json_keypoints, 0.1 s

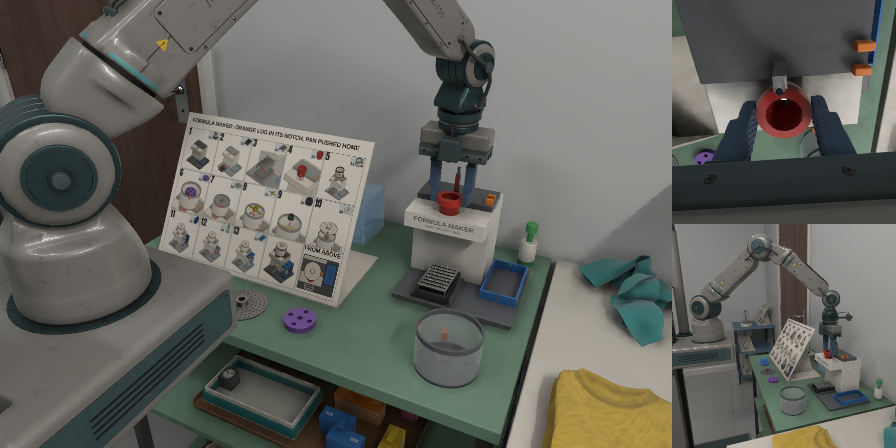R 563 -291 194, 0 0 -100, 0 -100 0, 44. Base. Camera -264 -489 582, 79 40 -47, 45 -89 0
{"arm": {"points": [562.5, -290.7, 314.4, 562.7, -258.7, 194.4, 562.6, -322.9, 194.5]}, "base": [0.0, 0.0, 0.000]}

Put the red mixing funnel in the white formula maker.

{"arm": {"points": [562.9, -291.1, 309.4, 562.8, -260.8, 189.5, 562.8, -321.1, 189.4]}, "base": [0.1, 0.0, 0.000]}
